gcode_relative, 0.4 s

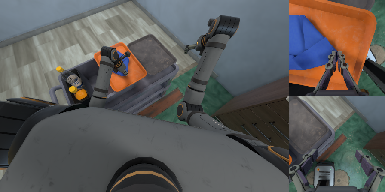R 583 -192 1102, 44 -5 -90, -1 -100 5, 106. L 478 227 935, 21 -12 -97, -52 -85 0, 3. Camera 109 12 1527, 35 7 -93, 20 -98 0

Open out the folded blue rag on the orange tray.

T1 G91 G1 X0.2 Y-0.3 Z-0.2
T2 G91 G1 X0.4 Y0.1 Z-1.3 A0.0 B0.0 C0.0 S3.3
